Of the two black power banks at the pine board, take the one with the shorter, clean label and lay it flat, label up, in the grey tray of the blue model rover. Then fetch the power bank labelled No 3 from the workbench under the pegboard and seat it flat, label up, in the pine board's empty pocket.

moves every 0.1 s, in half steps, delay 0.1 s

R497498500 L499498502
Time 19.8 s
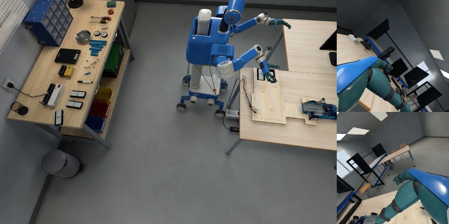C565 R678805462589535471465512407096t515488623i521606624m504606625e581772452 L729824593522488403402498478096t515512623i521394624m504394625e641889657

R497494500 L497494500
R499482502e502484501 L497482500e500486500
R499466502e502466501 L497466500e500470500
R497452500e502454501 L499452502e500456500
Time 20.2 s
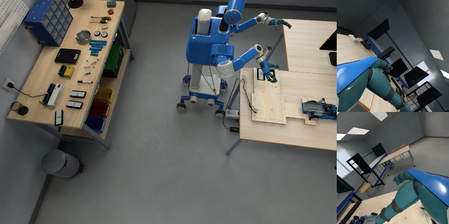C565 R678802462589535471465512407096t515488623i521606624m504606625e581770452 L729821592522488403402498478096t515512623i521394624m504394625e641887656

R496442502e497452500 L499442502e506450499
R496438502e497452500 L497440500e508448499
R497444500e499452502 L497444500e504452501
R497452500e502452501 L499450502e500454500
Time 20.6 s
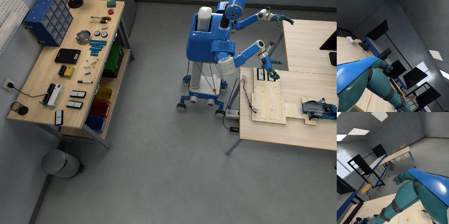C565 R678792462589535471465512407096t515488623i521606624m504606625e581763452 L729812592522488403402498478096t515512623i521394624m504394625e642879656

R499450502e502450501 L499450502e500452500
R499450502e502450501 L499450502e498454499
R497450500e502452501 L497452500e500454500
R497452500e500452500 L497452500e500454500
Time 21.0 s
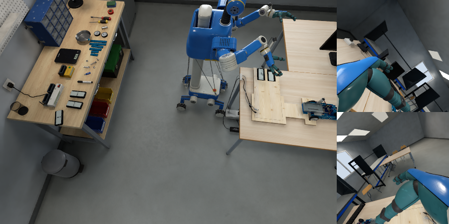C565 R678783462589535471465512407096t515488623i521606624m504606625e581753452 L729802593522488403402497478096t515512623i521394624m504394625e642870656

R497452500e502452501 L497452500e499454502
R499452502e502452501 L497452500e498454499
R497460500e502452501 L499460502e493456499
R497472500e504460501 L499472502e490466500
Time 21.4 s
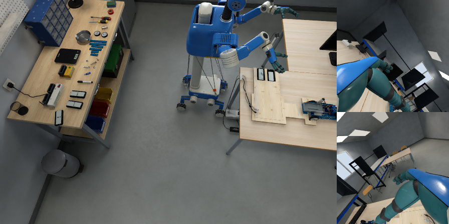C565 R678774462589535471465512407096t515488623i521606624m504606625e581744452 L729794592522488403402498478096t515512623i521394624m504394625e642861657

hold
hold
R499496502
hold
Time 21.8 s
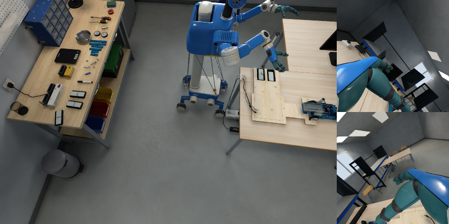C565 R678772462589535471465512407096t515488623i521606624m504606625e581739452 L729792592522488403402497478096t515512623i521394624m504394625e641857656

hold
L495530483516504500500t500499500i500501500m500501500
L493564464531506497500m500501500
L495588452541508497500t500495501i500503501m500502500
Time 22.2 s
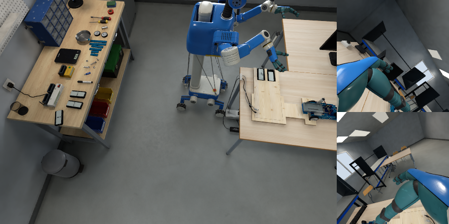C565 R678772462589535471465512407096t515488623i521606624m504606625e581739452 L729795590521494402402499479096t515511623i521395624m504394625e641856657

L496588451541510497500t500499501i500501501m500502500
L496588451542510498500
L494588449542510498500t500500501i500502500m500502500
L493590448542508498500
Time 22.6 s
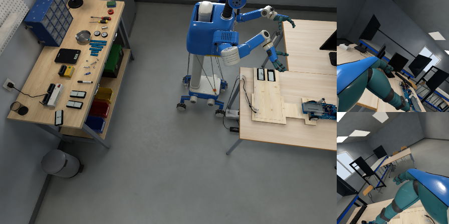C565 R678772462589535471465512407096t515488623i521606624m504606625e581739452 L728817579514524404401506487096t515510624i521399626m504396625e640854661

L494588449541508497500t500498501m500501500
L494586449541508497500t500494501i500498499m500501500
L494588449542510498500t500498500i500498499m500503500
L493588448542510498500t500495501m500502500
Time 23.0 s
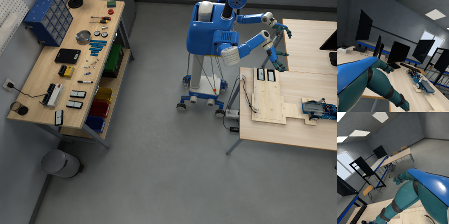C565 R678772462589535471465512407096t515488623i521606624m504606625e581739452 L727836569509550414401510495090t515506625i521403627m504398625e644854660

L496588448541508497500t500499500m500503500
L494590447541508497500t500497501
L494588447541508497500t500490502i500501500m500504500
L493588445541510497500t500501499i500496498m500501500
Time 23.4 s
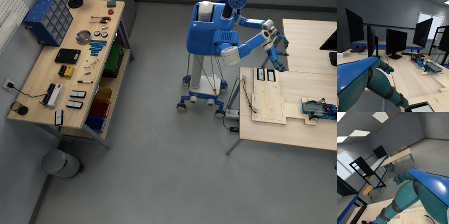C565 R678772462589535471465512407096t515488623i521606624m504606625e581739452 L727854560506571430401512504084t515502626i521405627m504401625e648854654

L493590445542510498500t500501499m500502500
L494590447542508498500t500505498
L496582451538508497500
L496554466525506497500
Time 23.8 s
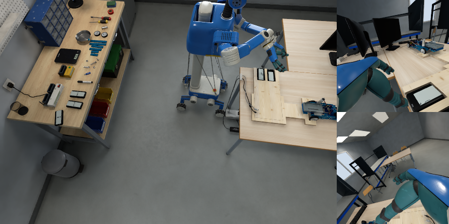C565 R678772462589535471465512407096t515488623i521606624m504606625e581739452 L726871551503586450401511512084t515503625i521405627m504403625e653855646

L496520486511502499500t500499500i501494498
R496496505 Lt500494501i500495499m500502500
Lt499500500m500499500
Lt500501500i500497498m500499500
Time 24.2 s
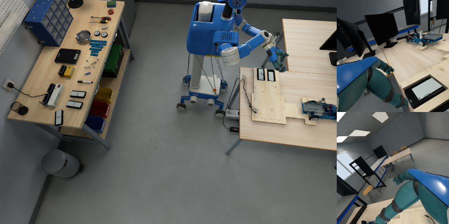C565 R678772462589535471465512407096t515488623i521606624m504606625e581739452 L725876548503590457402511515083t515501625i521402627m504404625e655855641

L500498503i500499499m500499500
hold
L502506481498500499500
L505518443495502496500e509504456
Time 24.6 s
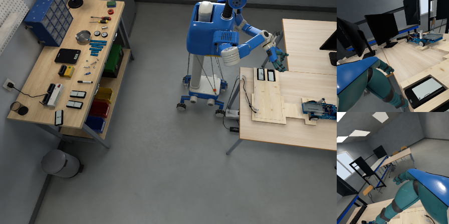C565 R678772462589535471465512407096t515488623i521606624m504606625e581739452 L726876548503590457402511515084t515503625i521405627m504403625e655855641

L508530409492502494500t500498500i501493498m500501500e509506431
L511534396491500493500t500492501i500497499m500503500e507506418
L511536393491500493500t500486501i500502500m500505500e512498420
L510536395491500493500t500486501i500504501m500505500e521488422
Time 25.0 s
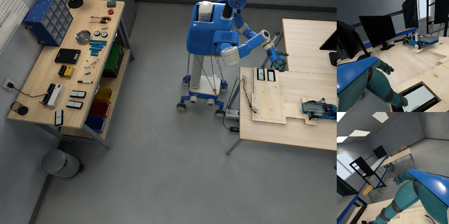C565 R678772462589535471465512407096t515488623i521606624m504606625e581739452 L728882531506588452402515515080t515499625i521404627m504404625e657856630

L510534401489500491500t500507499i501495498m500498500e516486423
L510536413491500493500m500496500e504490421
L507536437491500495500
L502536466i500495498
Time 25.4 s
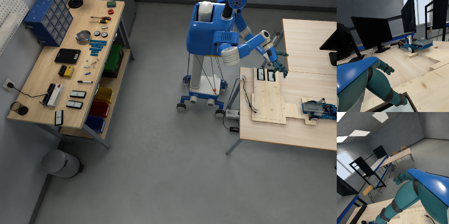C565 R678772462589535471465512407096t515488623i521606624m504606625e581739452 L731891511510584447403520514082t515502625i521405627m504403625e659854612

L499530492498500499500
L499524504i500494498
L498516509t500494501m500502500
L500520510t500489501i500498499m500503500
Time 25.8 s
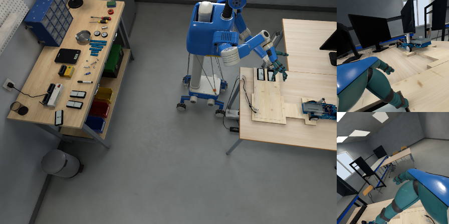C565 R678772462589535471465512407096t515488623i521606624m504606625e581739452 L731895509510584446403521514084t517503625i521405627m504403625e658854610

L501520511t498487501i500501500m500504500
L503520512t497489501
L504518511t494504499i500496498m500497500
L504514511t493507499i500494497
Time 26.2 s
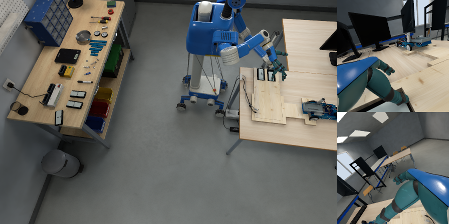C565 R677772463589535471465512407096t515488623i521606624m504606625e581739452 L730896511509584446403520515075t521497625i521409628m504406625e658854612

L504512514t491509498
L503508515t490508498
L502496522t494505499
L502496535
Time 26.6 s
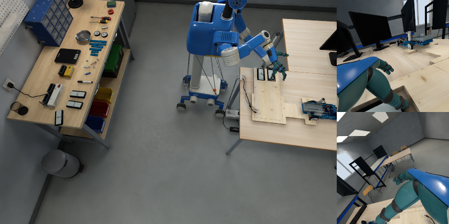C565 R678772462589535471465512407096t515488623i521606624m504606625e581739452 L731898513510584447403520514088t514506624i521403625m504403625e658855612

L503496544t497501500
L506496543t498500500
L504484537t499499500
L498460519t500498500
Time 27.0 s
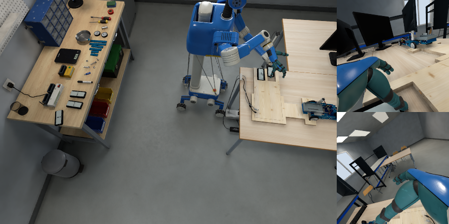C565 R678772462589535471465512407096t515488623i521606624m504606625e581739452 L732897521510584447403521514089t512507624i521403625m504403625e657856620

L492452517507500501500t501497500e515490522
L486464530520498503500t503498500
L484484546532498508500
L481496556538498510500e509494515
